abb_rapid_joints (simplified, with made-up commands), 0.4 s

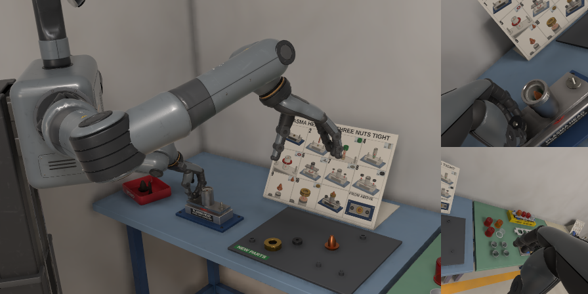R joints 49 92 -32 109 -99 71 -145, 542 -270 439, 0 0 -100, 100 0 0, 96, tips 17 -13 122, 29 106 123, 6 107 125, -18 107 121. L joints -33 29 -11 120 -11 -59 61, 364 383 66, 0 0 -100, -80 -59 0, 19, tips 17 -29 124, 25 -64 124, 6 -65 124, -13 -42 57. Torso joints 817. Camera 231 -1270 853, 13 93 -35, 98 -16 -7
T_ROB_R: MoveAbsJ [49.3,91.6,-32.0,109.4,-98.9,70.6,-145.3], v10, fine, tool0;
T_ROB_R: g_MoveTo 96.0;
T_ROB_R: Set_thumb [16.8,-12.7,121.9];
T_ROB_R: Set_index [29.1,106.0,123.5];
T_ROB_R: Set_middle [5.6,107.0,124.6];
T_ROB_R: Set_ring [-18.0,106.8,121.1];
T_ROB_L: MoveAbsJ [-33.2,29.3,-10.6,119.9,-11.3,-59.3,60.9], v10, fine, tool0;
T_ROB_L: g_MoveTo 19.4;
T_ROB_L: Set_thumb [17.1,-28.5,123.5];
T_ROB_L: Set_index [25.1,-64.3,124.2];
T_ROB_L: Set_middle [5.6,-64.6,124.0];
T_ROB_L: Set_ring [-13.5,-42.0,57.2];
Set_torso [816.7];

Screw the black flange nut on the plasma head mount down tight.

T_ROB_R: MoveAbsJ [49.2,91.7,-32.0,109.6,-99.0,70.5,-145.1], v10, fine, tool0;
T_ROB_L: MoveAbsJ [-36.9,44.1,-9.9,121.1,5.1,-43.8,45.9], v150, fine, tool0;
T_ROB_L: g_MoveTo 4.7;
T_ROB_L: Set_thumb [20.4,-65.5,106.6];
T_ROB_L: Set_index [23.2,-46.1,117.3];
T_ROB_L: Set_middle [5.6,-47.5,116.2];
T_ROB_L: Set_ring [-13.5,-43.0,56.2];
Set_torso [817.8];
